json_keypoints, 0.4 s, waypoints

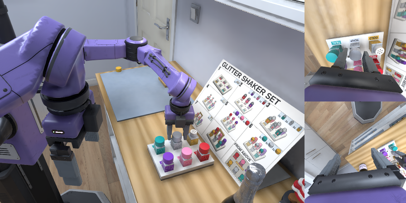R 335 -261 323, 0 0 -100, 0 100 0, 94. L 531 56 83, 0 0 -100, 99 10 0, 47. Base. Camera 490 -527 654, -7 81 -59, 100 9 1
{"right": {"points": [334.4, -260.8, 443.1, 334.5, -317.7, 323.1, 334.5, -203.7, 323.1]}, "left": {"points": [531.1, 55.4, 203.3, 564.5, 59.1, 83.4, 498.1, 52.1, 83.3]}, "base": [0.0, 0.0, 0.000]}

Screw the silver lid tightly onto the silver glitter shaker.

{"right": {"points": [334.4, -260.6, 443.0, 334.5, -317.5, 323.0, 334.4, -203.5, 323.0]}, "left": {"points": [530.3, 54.6, 202.9, 542.7, 86.0, 83.0, 518.0, 24.0, 82.9]}, "base": [0.1, 0.0, 0.000]}
